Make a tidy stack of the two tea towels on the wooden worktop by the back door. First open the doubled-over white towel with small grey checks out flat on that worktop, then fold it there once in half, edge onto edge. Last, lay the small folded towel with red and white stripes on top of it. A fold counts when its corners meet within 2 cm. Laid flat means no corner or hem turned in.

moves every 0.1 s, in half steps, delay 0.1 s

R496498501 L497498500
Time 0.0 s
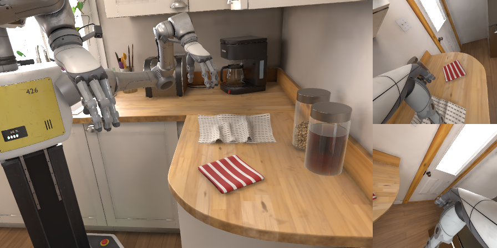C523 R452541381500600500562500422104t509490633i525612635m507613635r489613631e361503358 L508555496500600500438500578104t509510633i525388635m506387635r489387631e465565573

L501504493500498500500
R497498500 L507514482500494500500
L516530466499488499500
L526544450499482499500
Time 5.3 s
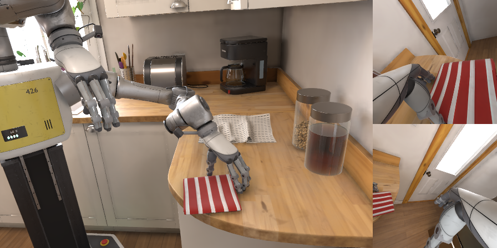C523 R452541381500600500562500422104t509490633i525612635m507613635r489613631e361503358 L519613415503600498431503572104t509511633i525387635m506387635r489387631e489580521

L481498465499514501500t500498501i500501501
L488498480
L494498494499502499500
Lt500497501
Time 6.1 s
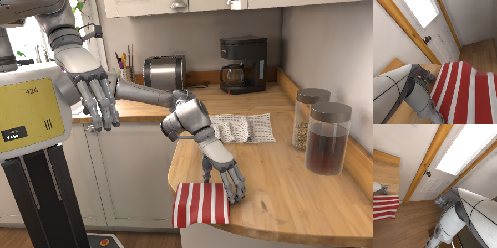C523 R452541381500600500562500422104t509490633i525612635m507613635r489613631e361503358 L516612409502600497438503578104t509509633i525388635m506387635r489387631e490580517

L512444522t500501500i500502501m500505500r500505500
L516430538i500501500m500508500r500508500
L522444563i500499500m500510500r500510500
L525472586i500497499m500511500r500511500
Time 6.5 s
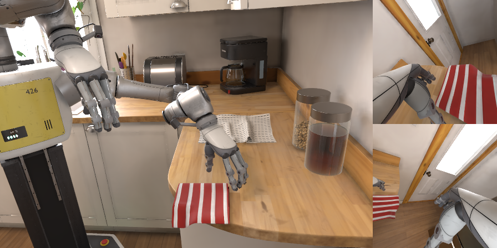C523 R452541381500600500562500422104t509490633i525612635m507613635r489613631e361503358 L520600417503600497438504578100t509510633i525392636m506395635r489395631e491571525

L527490599501494501500m500511500r500511500
L526496600501486501500m500511500r500511500
L524502599501478501500m500511500r500510500
L523506600501470501500m500511500r500510500
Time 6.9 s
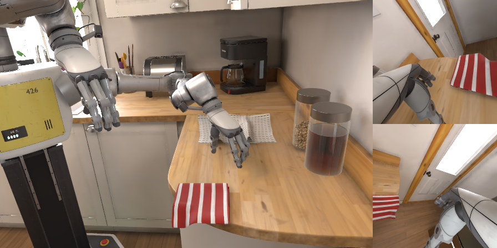C523 R452541381500600500562500422104t509490633i525612635m507613635r489613631e361503358 L527600439502600497430503572094t509510633i525390636m506410635r489409631e485562544

L521506599501466501500m500511500r500511500
L523506600501466501500m500507500r500511500
L523508600501466501500t501481503i500508502m500502499r500491500
L523508600503464500500t500497501i500499500m500501500r500501500
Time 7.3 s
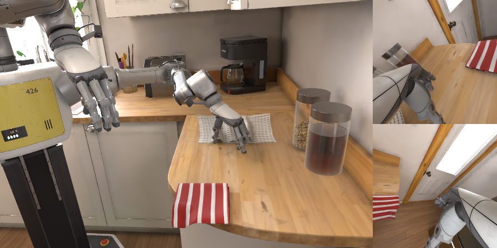C523 R452541381500600500562500422104t509490633i525612635m507613635r489613631e361503358 L531601458501600498416502555088t509510633i525390636m506420635r489421631e477552559

L523508600503464500500t500497500i500500499m500503500r500504500
L523508600503466503500t500500498i500500498r500505500
L521508599503466503500t501493499i500505499r500504500
L521508593503468500500t501491499i500505498m500501500
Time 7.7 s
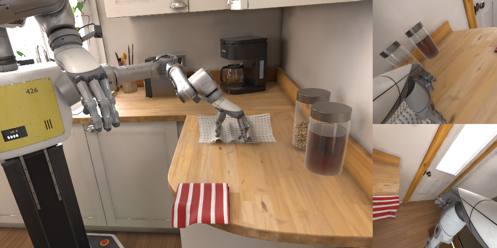C523 R452541381500600500562500422104t509490633i525612635m507613635r489613631e361503358 L537604482500600499404500528073t510500634i525397636m506423635r489420632e470552569

L515516573503474500500t502491500i500506499
L509526551503484500500t502490500i500508500
L505530524503492500500t502490500i500510500
L499530507t502489500i500511500
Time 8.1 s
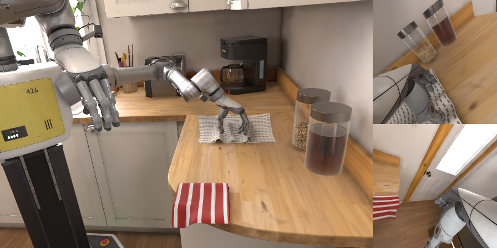C523 R452541381500600500562500422104t509490633i525612635m507613635r489613631e361503358 L540609494500600500401500515056t512488634i524407635m506423635r489422632e466557573

L499518501t502489500i500511500
Lt501495500i500510500
L496498501t501497500
Lt500497500i500505500
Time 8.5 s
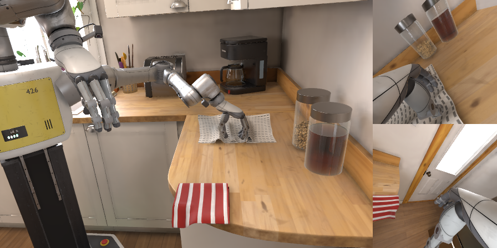C523 R452541381500600500562500422104t509490633i525612635m507613635r489613631e361503358 L540612494500600500401500515041t514479634i524419635m506423635r489422632e466559573

Lt500494500i500503500m500502500
L497498500t502478495i499512497m500507498
Lt500500501i500502500m500500501
L499498499t499505501m500498501
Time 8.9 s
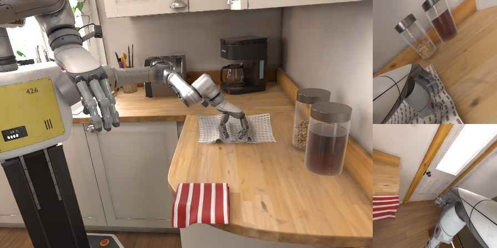C523 R452541381500600500562500422104t509490633i525612635m507613635r489613631e361503358 L540612494500600500401500515022t516465632i524428634m506427634r489422632e466559573

Lm500496501
hold
hold
L496498501
L496500501
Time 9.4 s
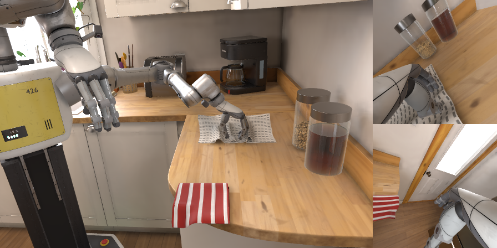C523 R452541381500600500562500422104t509490633i525612635m507613635r489613631e361503358 L540612494500600500401500515035t514475634i524424635m506423635r489422632e466559573

L497502500
L497500500
Lt500498500i500501500m500501500r500502500
L496498501t500497500r500503500
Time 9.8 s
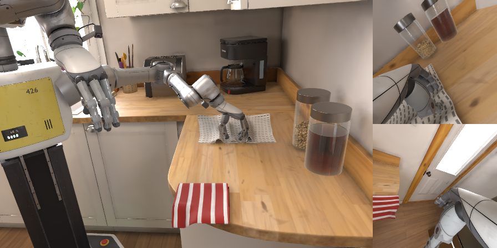C523 R452541381500600500562500422104t509490633i525612635m507613635r489613631e361503358 L540613494500600500401500515035t514475634i524424635m506423635r489423632e466559573

Lt501490498i500505499m500503499
L497500500t500499500i501500500m500501500
Lt500494499i500504500m500502500r500503500
Lt499503501i500499501m500500501r500501500
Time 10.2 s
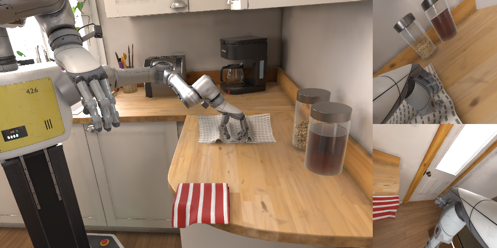C523 R452541381500600500562500422104t509490633i525612635m507613635r489613631e361503358 L540613494500600500401500515027t515470634i525426635m506425635r489425632e466559573

Lr500502500
Lt500492498i500505499m500503499r500505500
Lt501482495i499510497m500506498
L497500500t501483495i499510497m500506498r500504500
Lt498508502i500496501m500500501r500497500
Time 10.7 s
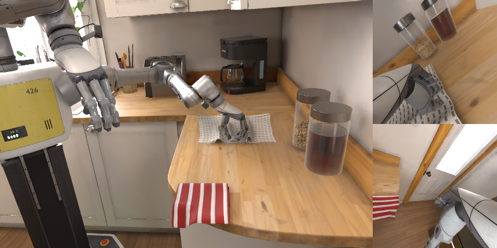C523 R452541381500600500562500422104t509490633i525612635m507613635r489613631e361503358 L540613494500600500401500515006t518456630i524436633m506431634r489432632e466559573

hold
Lt498511504i501495502m500499501r500499500
L496498501t499500500r500504500
Lt501487497i500506499m500504499r500506500
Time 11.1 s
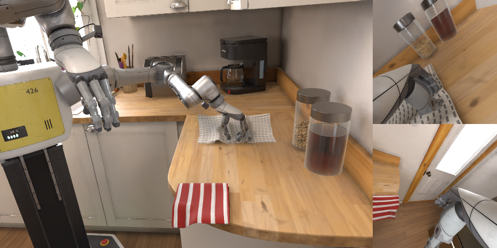C523 R452541381500600500562500422104t509490633i525612635m507613635r489613631e361503358 L540613494500600500401500515022t516468634i525430635m506430635r489430632e466559573

L497500500t503471489i498516495m500509497r500505500
Lt504465484i498521492m500511496
Lt502478489i498514494r500502500
L496498501t497513504i501495502m500496502r500498500
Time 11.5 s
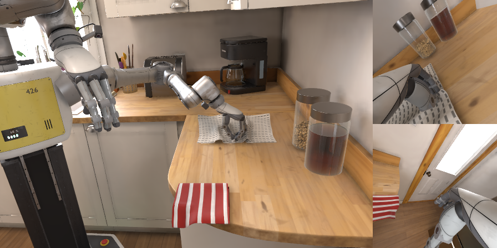C523 R452541381500600500562500422104t509490633i525612635m507613635r489613631e361503358 L540613493500600500401500515000t519452630i524437633m506436633r489435632e466559573

L496500501t498502501i500501500m500500501r500502500
Lt499493498i499507498m500503500r500503500
Lt500493498i499504499m500503499
Lt500494498i500504499m500502499r500503500
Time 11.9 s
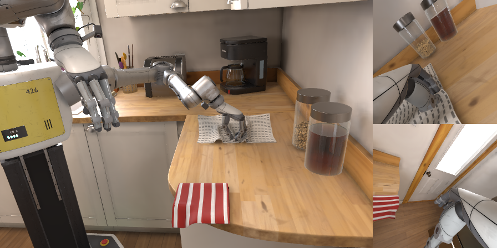C523 R452541381500600500562500422104t509490633i525612635m507613635r489613631e361503358 L540614493500600500401500515000t518454631i524439633m506437634r489437632e466560573

Lt501481492i499511496m500506498
L499500501t504468482i498519492m499510496
Lt504468481i497520491m499510496
Lt504467480m499511495r500501500
Lt504467481i496521491r500502500
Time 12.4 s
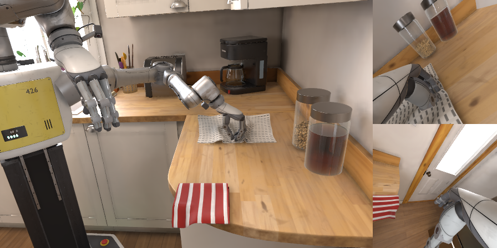C523 R452541381500600500562500422104t509490633i525612635m507613635r489613631e361503358 L540614494500600500401500515000t518452631i524438634m506441633r489439632e466560573

Lt504467481i499523490
L496500501t504467480m501508497r500502500
Lt504467480i499524489
Lt504467480i501525489
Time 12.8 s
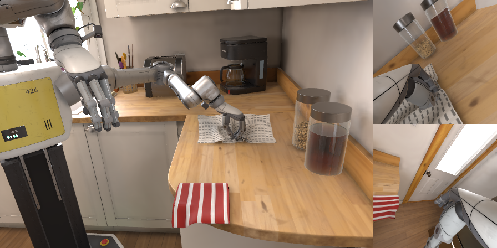C523 R452541381500600500562500422104t509490633i525612635m507613635r489613631e361503358 L540613493500600500401500515000t518451631i519437635m506442633r489442632e466560573

Lt504467480r500501500
Lt504467480i498525489m499509496
Lt504467480m499510495r500501500
Lt504467480
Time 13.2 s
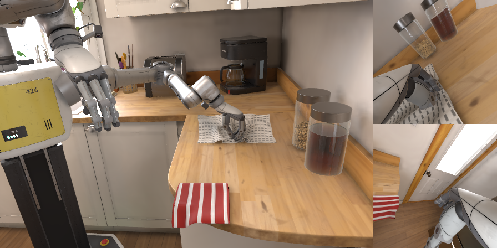C523 R452541381500600500562500422104t509490633i525612635m507613635r489613631e361503358 L540613493500600500401500515000t519450631i524438635m506442634r489443632e466560573

Lt504467480i496525488m500510495r500501500
Lt504467480
L497496500t504467480
L491490497t504467480m499511495
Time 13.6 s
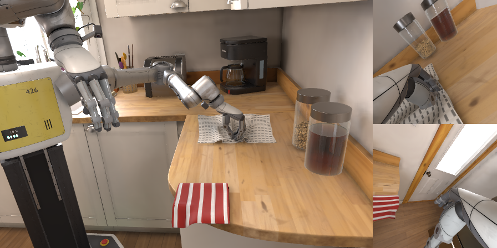C523 R452541381500600500562500422104t509490633i525612635m507613635r489613631e361503358 L540613494500600500401500515000t519450631i526438635m507441634r489444632e466559573

L483482495t504467480
L477478483t504466479
L471480469t504466479r500501500
L470488451t504466479
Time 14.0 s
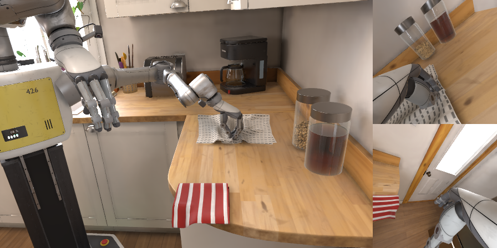C523 R452541381500600500562500422104t509490633i525612635m507613635r489613631e361503358 L535610488500600500401500515000t519450631i526438635m506441634r489444632e467558572

L471494438t504466479
L476498424t504466479
L479498413t504466479
L482496407t504466479
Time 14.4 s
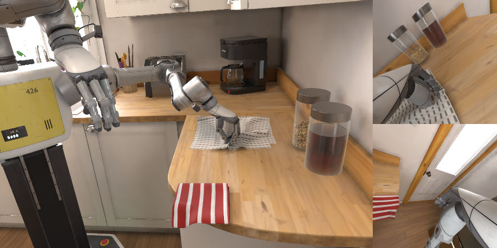C523 R452541381500600500562500422104t509490633i525612635m507613635r489613631e361503358 L531610473500600501401500515000t519450631i526438635m506441634r489445632e475557562

L480496406497500500500t504466479
L480498403t504466479
L480498403t504467479
L480498406t504467479
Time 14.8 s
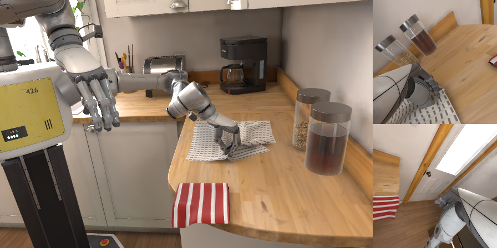C523 R452541381500600500562500422104t509490633i525612635m507613635r489613631e361503358 L527610450500600500401500514000t519450631i526438635m506441634r489445632e484569544

L480498411t504466479
L486502422t504466479
L488508438t504466479
L489512453t504466479i495526488
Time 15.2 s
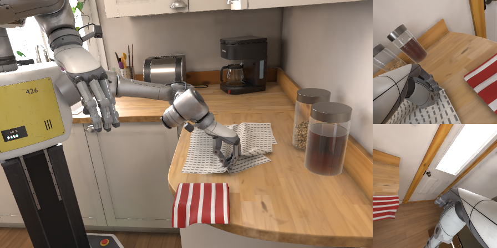C523 R452541381500600500562500422104t509490633i525612635m507613635r489613631e361503358 L525611435500600500401500515000t519450631i526438635m506441634r489445632e488577527

L492510465t504466479m499512494
L495504479t504466479
Lt504466478
Lt504466479i496527487
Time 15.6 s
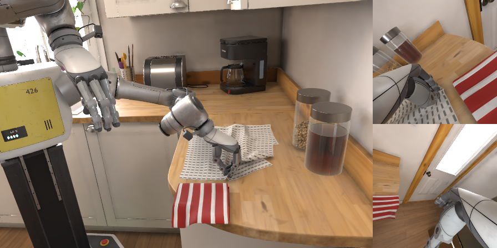C523 R452541381500600500562500422104t509490633i525612635m507613635r489613631e361503358 L524613430500600500401500515000t519450631i524438636m505443634r489445632e489580521

L497498503t504466479
Lt504466479
Lt504466479
Lt504466479
L497500500t504466479r500501500
Lt504468480i496526488m500509495r499500500
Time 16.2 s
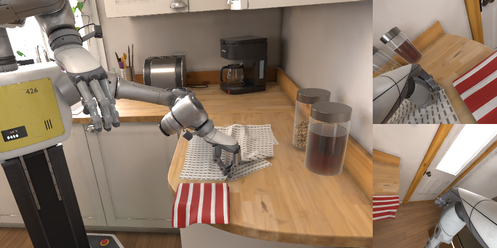C523 R452541381500600500562500422104t509490633i525612635m507613635r489613631e361503358 L524613430500600500401500515000t519449631i525438636m505443634r489445632e489580522

Lt501482491i497516493m501503498r500496500
Lt498504500i499504498m501495500r500491500
Lt497515503i501497500m501491502r500491499
Lt497517503m501491502r500492500
Lt497514503r500496500
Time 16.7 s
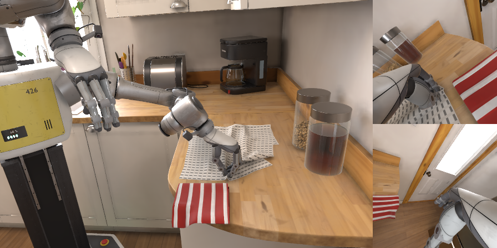C523 R452541381500600500562500422104t509490633i525612635m507613635r489613631e361503358 L524613430500600500401500515009t517461634i525436635m507436635r489436631e489580522

Lt499505501i500497500
Lt500499500m500499500
Lt500500499i500496500m499498500r500498500
Lt500502500m499496500r500496500
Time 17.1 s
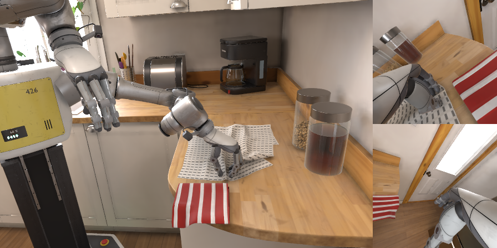C523 R452541381500600500562500422104t509490633i525612635m507613635r489613631e361503358 L524613430500600500401500515015t516465634i525434635m507434635r489434631e489580522

Li500497500m500495500
Lm500498500
Lt500503500i500497500m500498500r500498500
Lt499506500i500494500m500496500r500495500
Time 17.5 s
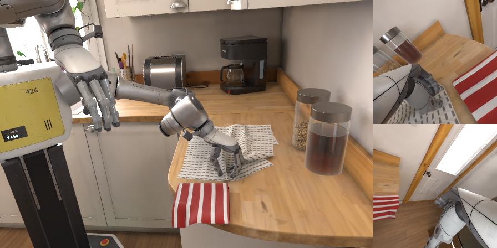C523 R452541381500600500562500422104t509490633i525612635m507613635r489613631e361503358 L524613430500600500401500515022t515468634i525430635m506430635r489430631e489580522

Li500495500r500495500
hold
hold
L499500501
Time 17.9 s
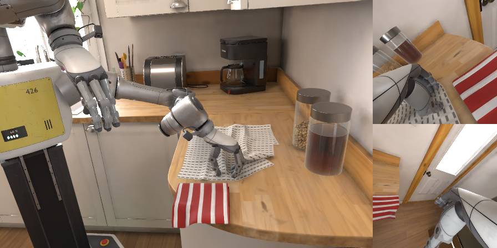C523 R452541381500600500562500422104t509490633i525612635m507613635r489613631e361503358 L524613430500600500401500515031t515473634i525426635m506426635r489425631e489580522

hold
L497498500
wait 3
L497482506t500499500i500501501r500501500
L499466513
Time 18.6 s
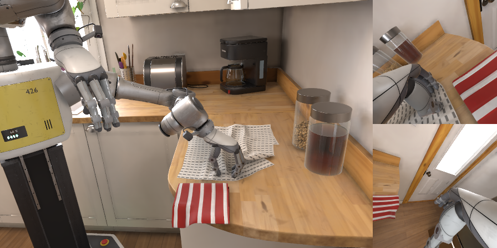C523 R452541381500600500562500422104t509490633i525612635m507613635r489613631e361503358 L524612430500600500401500515031t515473634i525425635m506426635r489425631e489579522

L502452530500498500500i500501500
L506448551
L512466576500496500500
L517486592500494500500m500501500
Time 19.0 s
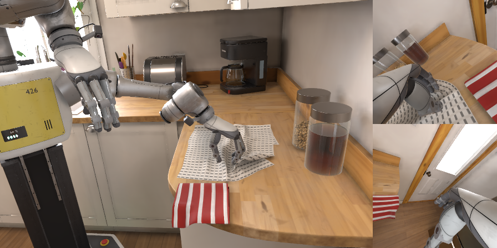C523 R452541381500600500562500422104t509490633i525612635m507613635r489613631e361503358 L527603444500600499401500512030t515472634i525426635m506426635r489426631e488572532

L520496597503494500500
L520498597503494500500e473452582
L518498596500494500500
L517496597500494500500
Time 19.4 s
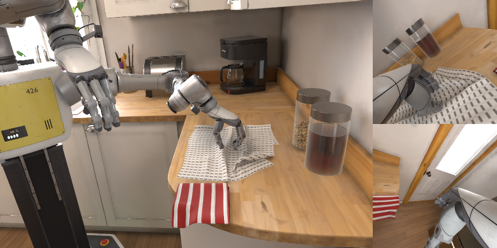C523 R452541381500600500562500422104t509490633i525612635m507613635r489613631e361503358 L531603462500600500400500508030t515472634i525426635m506427635r489426631e482562551

L517498597501494499500
L520498597501494499500
L518498599501492501500
L518498599501492501500
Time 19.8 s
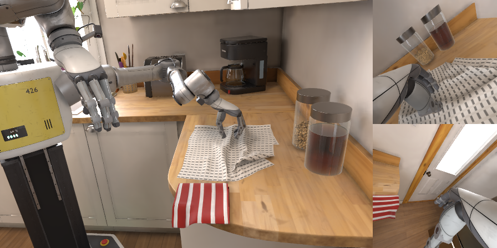C523 R452541381500600500562500422104t509490633i525612635m507613635r489613631e361503358 L536603486499600500400499503030t515472634i525426635m506427635r489426631e472555567

L518498599501494499500
L518500599501494499500
L517502595503494500500
L515506585503494500500
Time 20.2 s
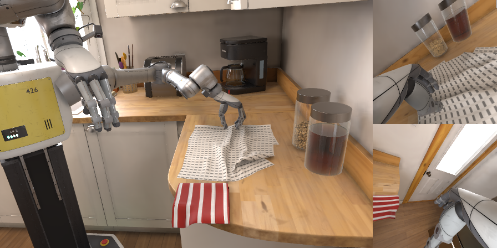C523 R452541381500600500562500422104t509490633i525612635m507613635r489613631e361503358 L540603505500600500400500500030t515472634i525426635m506427635r489426631e461561577

L511518561
L505532535501496499500
L500538517
L499532504
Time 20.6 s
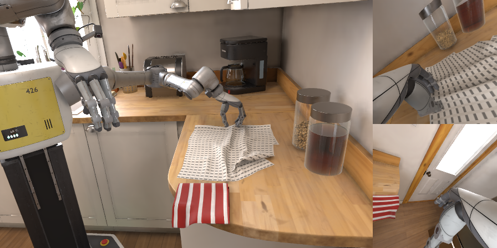C523 R452541381500600500562500422104t509490633i525612635m507613635r489613631e361503358 L542611514500600500400500497030t515472634i525426635m506427635r489426631e456566580

L497518500
hold
hold
hold
L497500500
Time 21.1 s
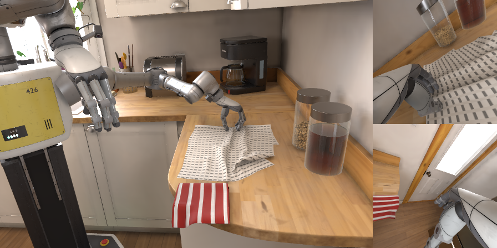C523 R452541381500600500562500422104t509490633i525612635m507613635r489613631e361503358 L542612514500600500400500497030t515472634i525426635m506427635r489426631e456567580

L497502500
hold
L497500500
L496502501
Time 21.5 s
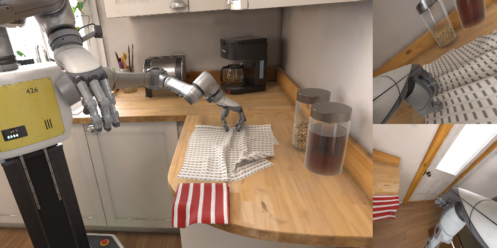C523 R452541381500600500562500422104t509490633i525612635m507613635r489613631e361503358 L542613514500600500400500497030t515472634i525426635m506427635r489426631e456568580

L496504501
L497502509
L499502527
L499500552
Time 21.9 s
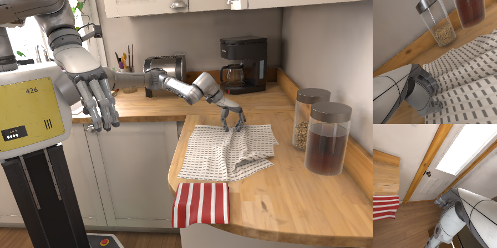C523 R452541381500600500562500422104t509490633i525612635m507613635r489613631e361503358 L542613515500600500400500497029t515472634i525426635m506427635r489426631e455568581

L500500578
L501502593
L503502600
L503502603m500499500
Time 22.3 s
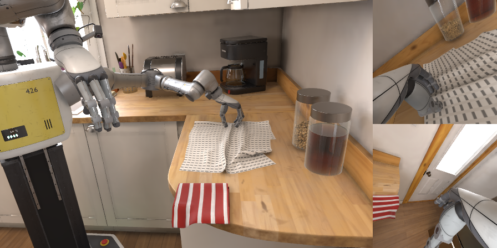C523 R452541381500600500562500422104t509490633i525612635m507613635r489613631e361503358 L543613534500600500400500497029t515472634i525427635m506427635r489426631e445570587

L502502605
L502502605
L503502603
L503502603t500501499
